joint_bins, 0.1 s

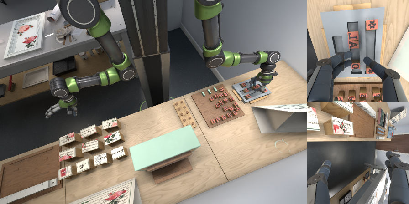R joints 70 -15 125 0 -100 0, 217 -594 1083, 26 -72 -65, 22 -61 76, 126, tips 0 -75 146, 12 74 147, -12 74 147. L joints 86 12 73 38 -80 91, 177 686 921, -3 4 -100, 100 4 -3, 26, tips 0 22 145, 12 -21 146, -12 -21 146. Torso joints 828. Base. Camera 611 -22 1799, -46 -2 -89, 15 98 -10

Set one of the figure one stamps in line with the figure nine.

128 128 128 128 128 128 255 128 128 128 128 128 128 128 128 128 123 123 135 127 121 123 55 128 128 128 128 127 128 128 128 128 128 128 128 128
